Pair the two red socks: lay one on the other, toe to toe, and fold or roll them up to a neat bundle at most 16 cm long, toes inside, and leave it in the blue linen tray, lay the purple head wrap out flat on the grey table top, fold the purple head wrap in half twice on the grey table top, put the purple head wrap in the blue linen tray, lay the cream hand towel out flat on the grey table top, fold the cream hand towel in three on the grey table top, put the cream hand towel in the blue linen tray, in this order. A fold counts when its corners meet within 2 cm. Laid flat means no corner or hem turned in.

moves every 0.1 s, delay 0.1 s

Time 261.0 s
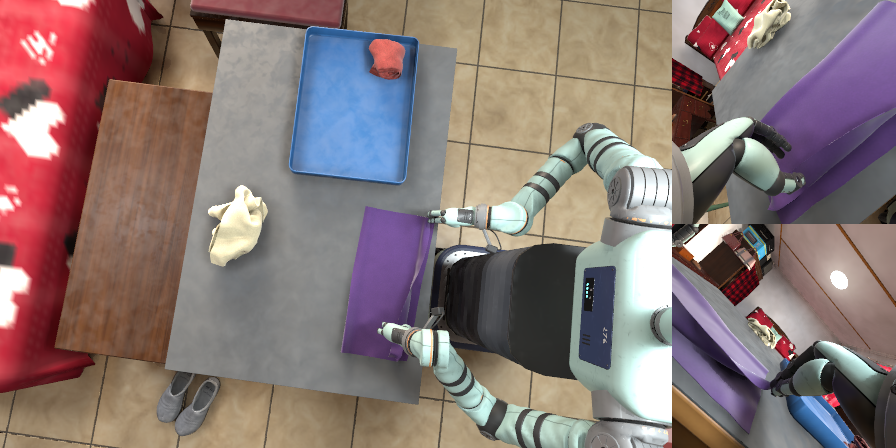C584 R557796290442581508420441512000t511536605i517539604m503539606e657774335 L535794218524597496596476487032t513483604i518438606m503438605e591781167

L505499518e487493503
L505500518
L505502518e492495504
L506505517e490493500
L507506515
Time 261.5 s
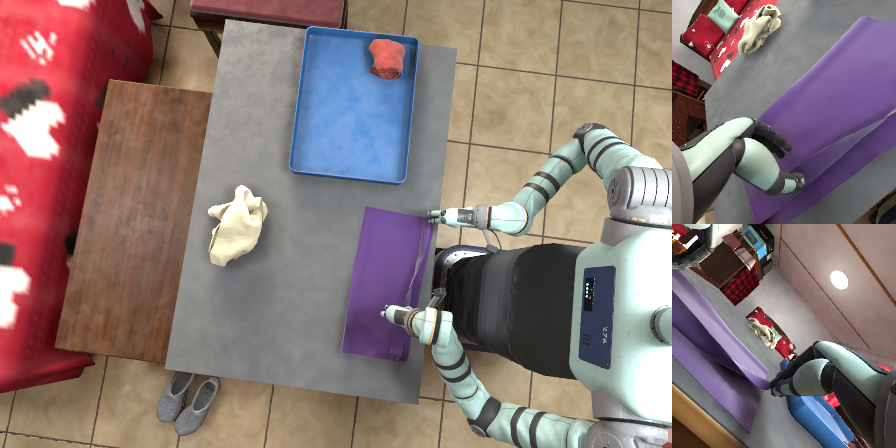C584 R557796290442581508420441512000t511536605i517539604m503539606e657774335 L537795229525597496596474487032t513483604i518438606m503438605e585777169

L508507514e498499505
R501499499500500501500 L510507514e496498502
L512506512e494496500
L515505508
R502499499501500502500 L517503503
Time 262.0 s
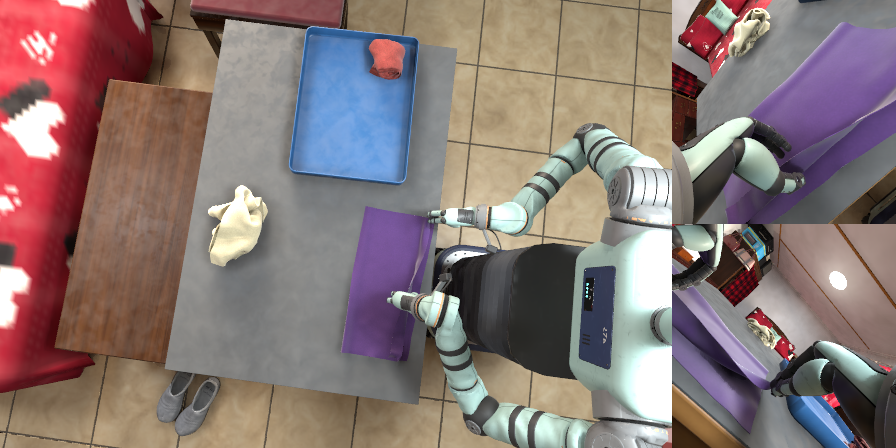C584 R557796290441580508420441512000t511536605i517539604m503539606e657774335 L542800237525597496596475487032t513483604i518438606m503438605e583776171

R503501499501500504500 L517501497
R503502499501500506500 L515500490
R504504500501500507500 L511499485
R504504499501500507500 L507499482
R503504498501500507500 L503499481e503500483
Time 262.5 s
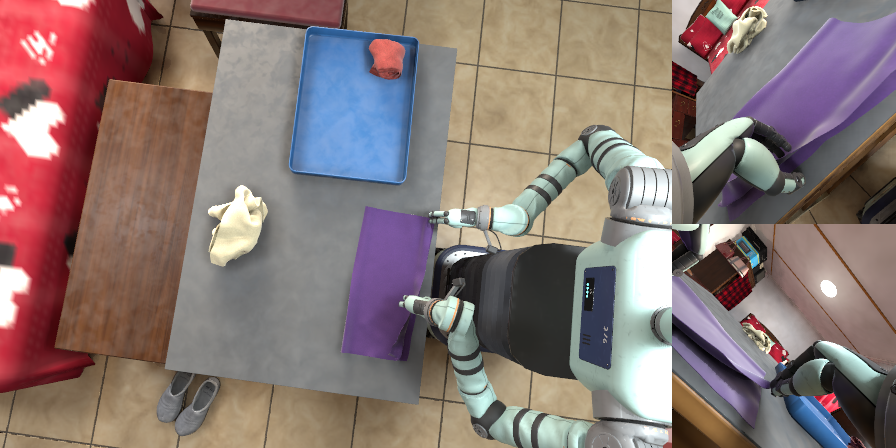C584 R558797290434574509427433511000t511536605i517539604m503539606e660774334 L549801233525597496596475487032t513483604i518438606m503438605e588779167

R503504498501500506500 L499499481
R502503499501500505500 L498499480
R502502500500500504500 L498498480
R502502500500500503500 L498498481
R502502499501500504500 L498499481
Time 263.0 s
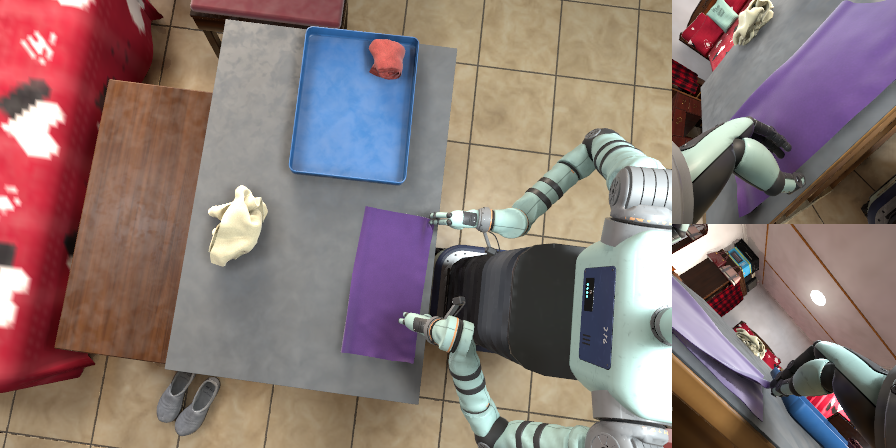C584 R559799290427567510433426510000t511536605i517539604m503539606e663775332 L549801222525597496596475487032t513483604i518438606m503438605e590779158

R502502499501500504500 L498499480
R502502499500500504500 L498499480
R502502499500500504500 L497498481
R502501499501500503500 L496498482
R502501500501500503500 L497499481
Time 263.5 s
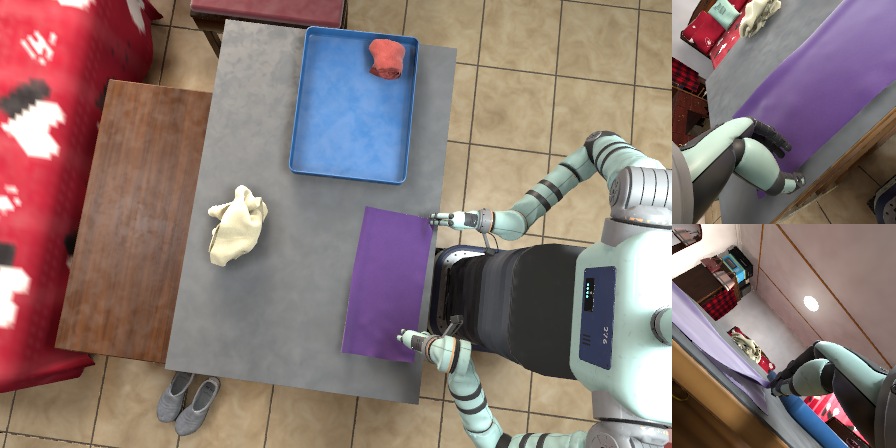C584 R559801290422562511439421509000t511536605i517539604m503539606e664775330 L547800211525597496596475487032t513483604i518438606m503438605e592777149

R502501500500500503500 L497499481
R501500500500500502500 L498499482
L499499484
R501499500500500501500 L499499488
L499498492
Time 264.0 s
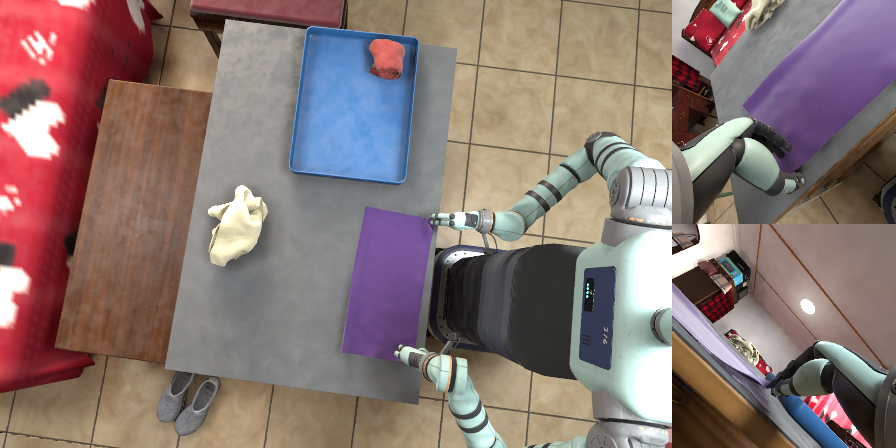C584 R559801290420559511442419509000t511536605i517539604m503539606e664776330 L546801202525597496596475487032t513483604i518438606m503438605e595775140

L500498496
hold
L501499500
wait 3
Rt503512496i500494498m500497498
Rt502503498i501504501m500504499
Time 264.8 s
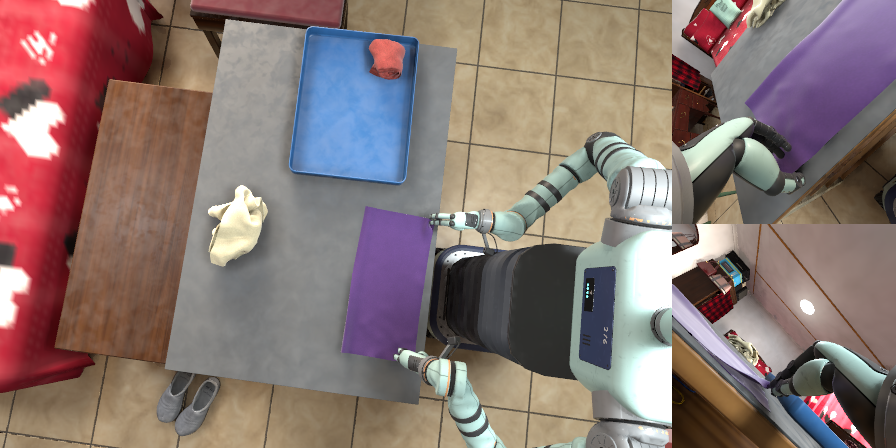C584 R560801290420559511442419509000t511536605i517539604m503539606e664776330 L545800200525597496596474487032t513483604i518438606m503438605e595775139

Rt502492499i501511501m500510500
Rt502490499i499514501m500511500
Rt502487499i499516500m500509500
Ri499510500m500507500
Rt500496500i500503500
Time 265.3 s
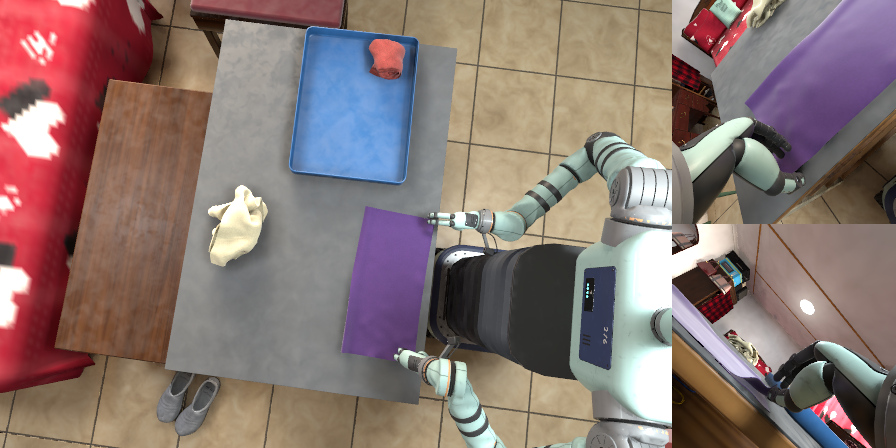C584 R560801290420559511442419509013t513527604i518553605m503551605e664776330 L545800200525597496596474487032t513483604i518438606m503438605e595775139

Rt500500501
R505499499 L500495499
R513500497e506496503 L498488498500500502500
R519497496500499499500 L492483497504499503500
R520493495500499497500 L482480495510497502500
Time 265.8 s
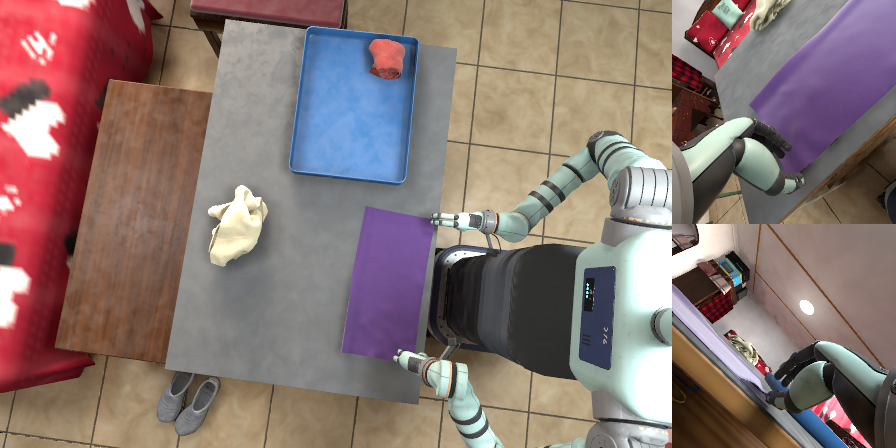C584 R563802289420559510442419509016t513525605i518554605m503554605e666775330 L544797200524597497596476487032t513483604i518438606m503438605e594774138

R514488494499499494500 L474482494514497501500
R506484493499497491500 L469488493515497502500
R500483493499493490500 L470493494514497502500
R497483492499490490500 L474496496512498502500
R496485491500488490500 L478497498510498502500
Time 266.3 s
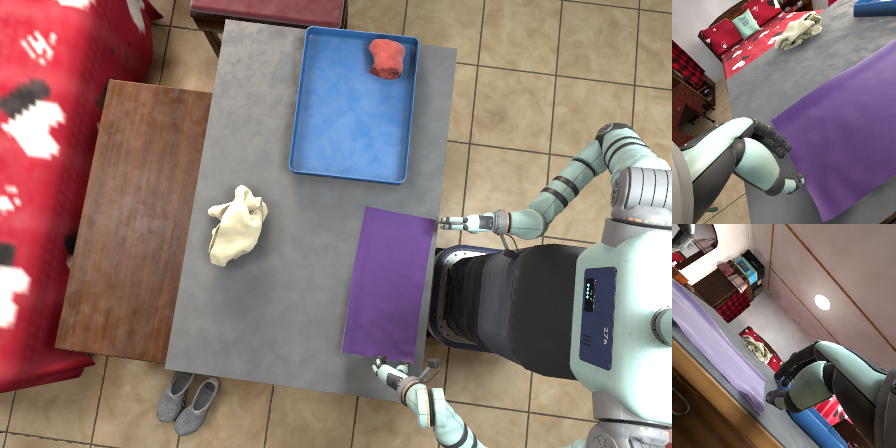C584 R568795285429570504430429505016t513525605i518554605m503554606e669771334 L529791197521595523597482487032t513483604i518438606m503438605e593771135

R496486490500487490500 L480498498509498501500
R497487489500487490500 L482498498508498501500
R496490488501487490500e467485523 L483499499508499501500
R495492487502487490500 L483499499508499501500
R494493485502487490500 L483500499508498501500
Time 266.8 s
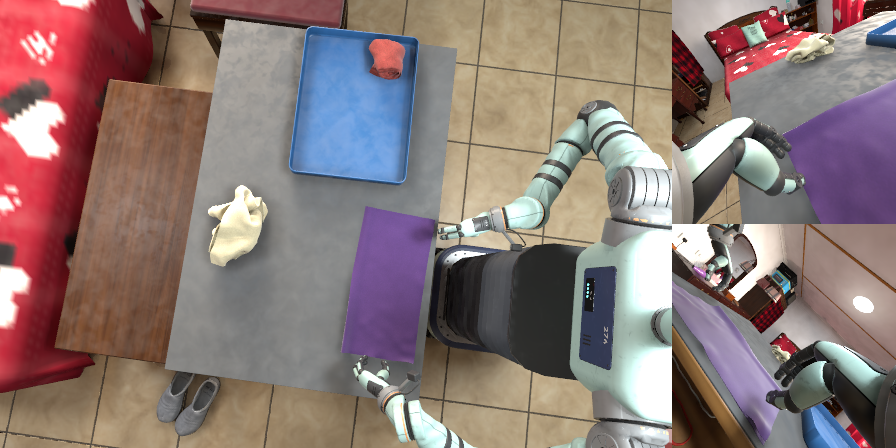C584 R565790278445583489419444485016t513525605i518554605m503554606e655764346 L518791197519590539598485487032t513483604i518438606m503438605e592771137

R493494484502487490500 L483501500508498501500
R492495483503487490500 L483502500509499501500
R491495482503487491500 L483503499509499500500
R490495480503487491500 L483503500508499500500
R489495479504486491500 L485503500507499501500e495504511
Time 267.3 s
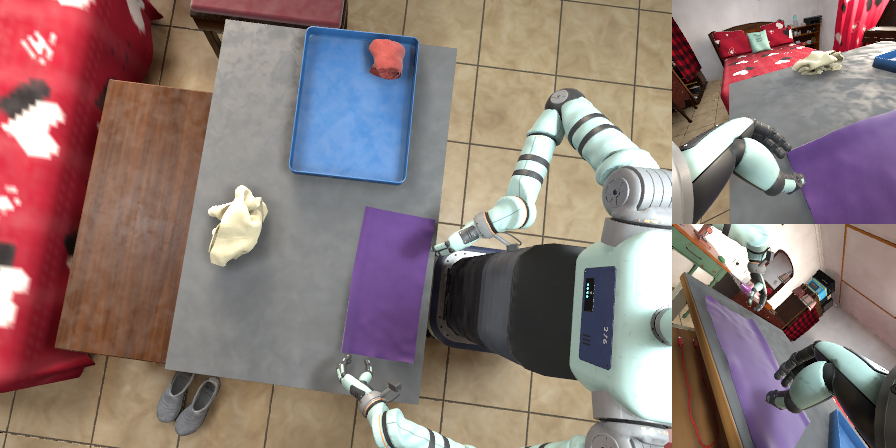C584 R561789268464592483417460462016t513525605i518554605m503554606e633759351 L507793197518583553598487487032t513483604i518438606m503438605e589772140

R489496478504486491500 L487505500506498501500
R490496478504486492500 L490505501506499500500
R490496477505486493500 L492504500504499500500
R491497476505486494500 L495505501503499501500
R491499475505486494500 L496505502
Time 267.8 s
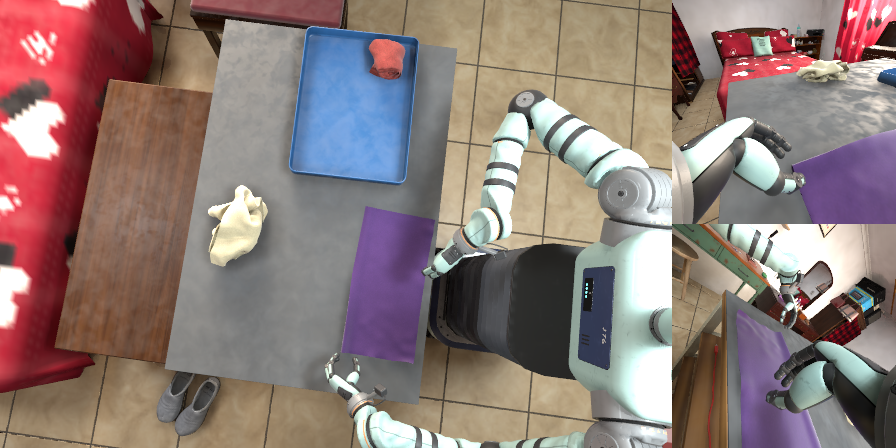C584 R556788255482597485426477437016t513525605i518554605m503554606e609752347 L501796198517577562599489487032t513483604i518438606m503438605e587773145

R491500475505486494500 L497506502502500501500
R491501475505485495500e464483480 L498506503502500501500
R492501475505486496500 L499506505
R493501476504487497500 L500507505501499500500
R494502480503489498500 L501505504
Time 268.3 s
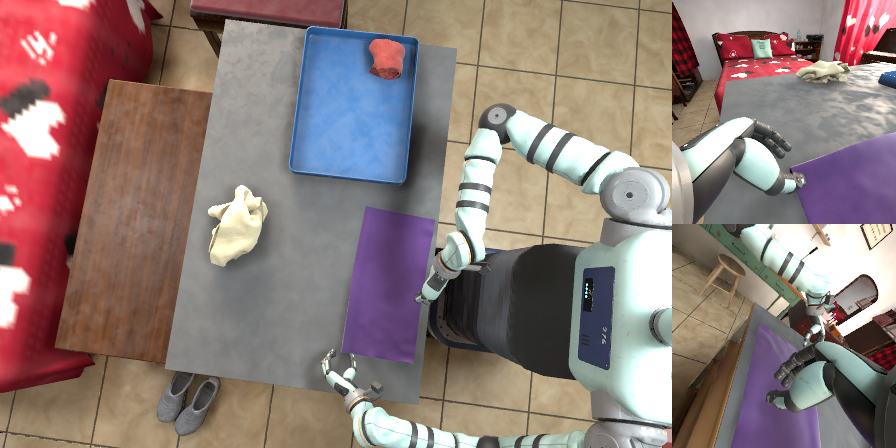C584 R551790241495600492444491418016t513525605i518554605m503554606e589744336 L499800200516575565599491487032t513483604i518438606m503438605e586774148

R497501485502492498500 L501503503500500501500
R499500492501495499500 L502501502
R500499497 L502500501
hold
hold
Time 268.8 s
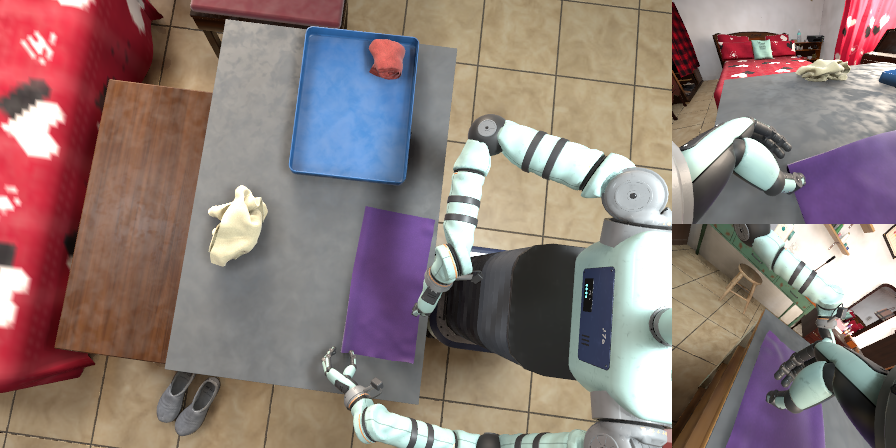C584 R549791235498600495453494412016t513525605i518554605m503554606e582742329 L499802201515575565599491487032t513483604i518438606m503438605e587775149

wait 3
R501499501 L502497501
hold
hold
L501499500
hold
Lt500497500i500504500m500503500
L501499501501500502500t500495500i500506500m500506500
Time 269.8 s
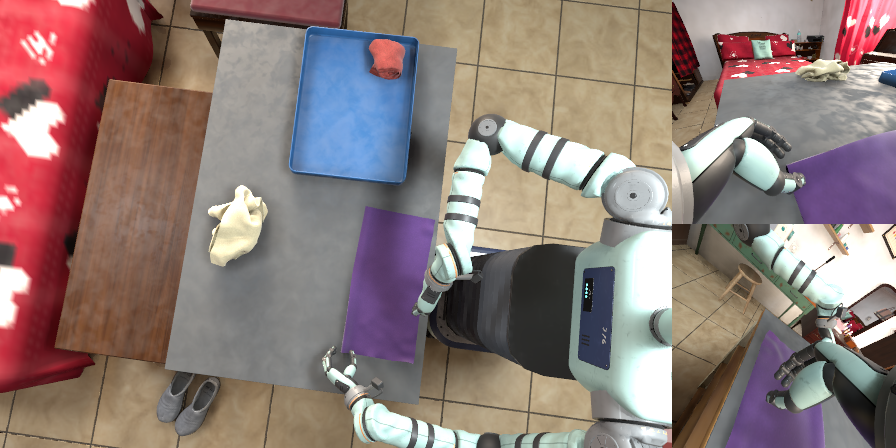C584 R549791235498600495453494412016t513525605i518554605m503554606e582742329 L499802201515575565599491487032t513483604i518438606m503438605e587775149

L501500501501500505500t500495500i500506500
L501500501501500506500t500495500i500507500m500506500
L501500501501500505500t500496500i500507500m500506500
L501500501500500503500t500496500i500507500m500506500
Lt500496500i500507500m500506500
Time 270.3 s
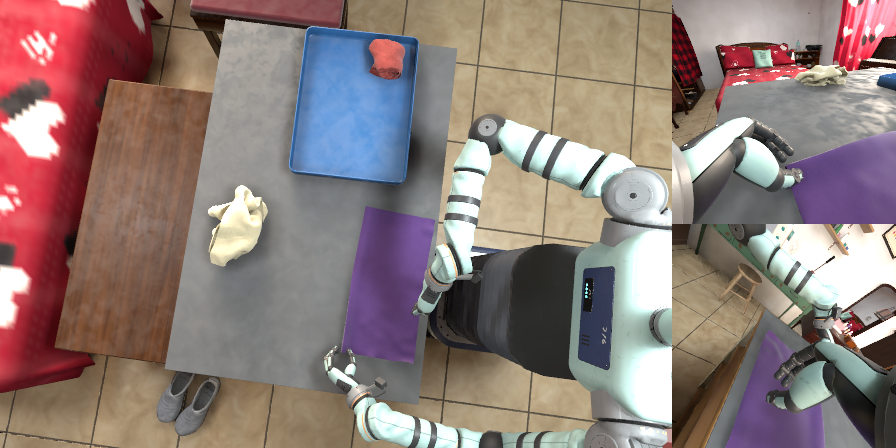C584 R549791235498600495453494412016t513525605i518554605m503554606e582742329 L499803201510574566599499487018t513477604i518447606m503446606e590776149

Lt500496500i500507500m500506500
L501498500t500496500i500507499m500506499
Lt500496500m500506499
Lt500495500m500505500
Lt500495500i500504499m500505500
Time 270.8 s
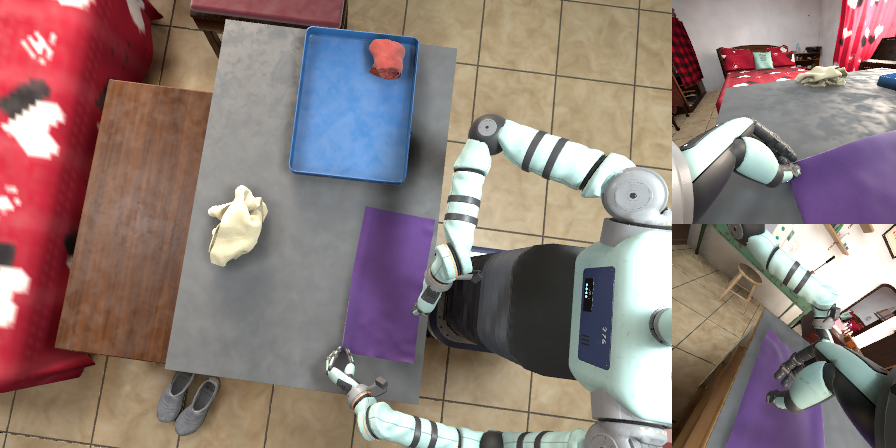C584 R549791235498600495453494412016t513525605i518554605m503554606e582742329 L499803201509575566599500487003t513471605i518457605m503455605e590776150

Lt499495500i500504499m500505500
Lt499495500m500505500
Lt500494500
Lt500492499
Lt500491499i500501500
